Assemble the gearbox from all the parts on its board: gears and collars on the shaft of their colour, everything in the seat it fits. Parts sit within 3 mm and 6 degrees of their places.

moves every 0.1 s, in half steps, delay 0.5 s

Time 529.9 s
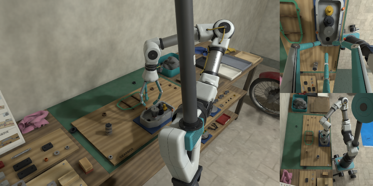C534 R517676486500600498530498405049t500469700i527516700m473516700e601581503

hold
hold
hold
hold
hold
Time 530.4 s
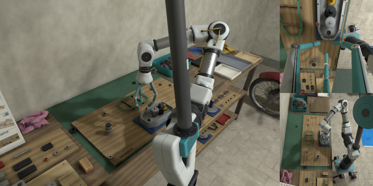C534 R513676482500600498532498405050t500469700i527516700m473516700e598584503

hold
hold
R501496499
R503496503499502501500
R504492507500504503500
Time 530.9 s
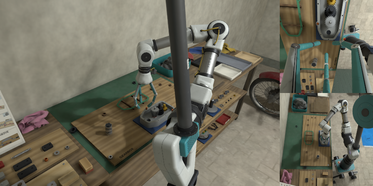C534 R512676481501600498532498405050t500469700i527516700m473516700e597583502

R506490514499506504500
R507488518497508506500
R510486524497508508500e542530508
R513486527496510510500e551534508
R513484530494510511500e555542510
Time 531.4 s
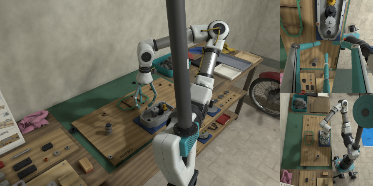C534 R513675482500600498532498405050t500469700i527516700m473516700e598583502

R514484531493512513500e557550514
R514486534490512513500e558560515
R517488534489512514500e558568518
R517492534489510514500
R516494533487510516500
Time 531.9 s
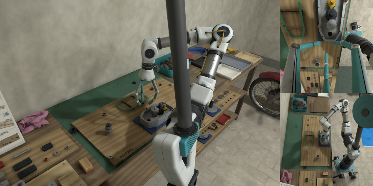C534 R514673486495600496527497404050t500469700i527516700m473516700e605588504

R514498528486508514500
R509502525484506516500
R504508521483502514500e530604532
R500510517483498514500e518610538
R492514511482496513500e506614542
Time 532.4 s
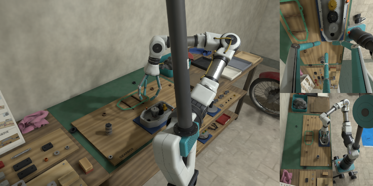C534 R517671494484598489519492402050t500469700i527516700m473516700e617600506

R484516504482492513500e494610542
R477518497483490511500e479606544
R469518492484486510500e466600545
R460516483486482509500e451590547
R455516477490478507500
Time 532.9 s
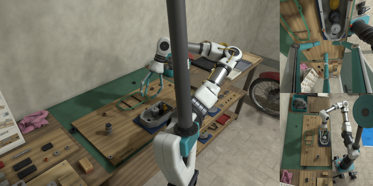C534 R518672499473594478517482403050t500469700i527516700m473516700e626620512

R449512472492474506500e428566547
R446510466496472504500e417552544
R443506463499470501500e408538541
R441504458503468500500e400522538
R438500458507468499500e395506534
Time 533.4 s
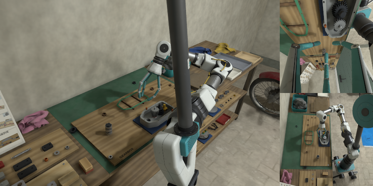C534 R514675499467588465525473407050t500469700i527516700m473516700e621642522

R439496456510466499500e394492530
R439492459514464500500e395478523
R438490460517464500500e395468517
R439486462518464501500e400456510
R441486463521464501500e405446504
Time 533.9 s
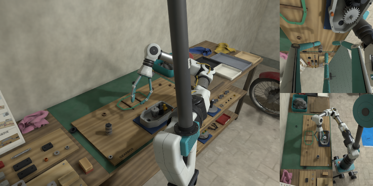C534 R503678492472585455544469415050t500469700i527516700m473516700e601654532

R443486469524466501500e411438499
R446484472527468501500e418432492
R450482476527470501500e426430486
R455482480527472501500e434430482
R460484486527474499500e442430479
